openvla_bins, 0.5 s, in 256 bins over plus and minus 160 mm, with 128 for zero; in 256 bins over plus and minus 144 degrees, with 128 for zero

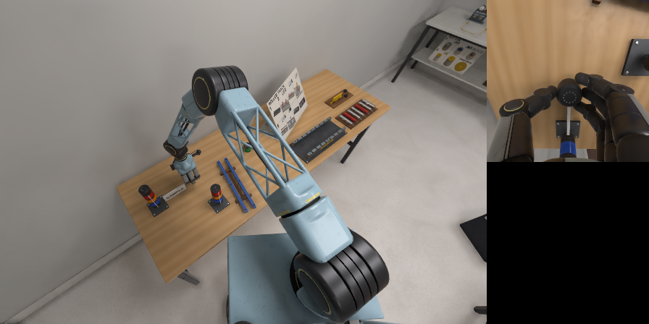R -297 75 1179, -1 57 83, 60 66 -45, 43, tips 0 -31 176, 30 21 176, 0 35 179, -30 22 177. Base. Camera 1895, 0 -56 -83

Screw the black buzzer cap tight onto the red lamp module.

163 111 54 128 129 130 47 128 128 128 128 128 128 128 128 128 128 127 128 128 128 128
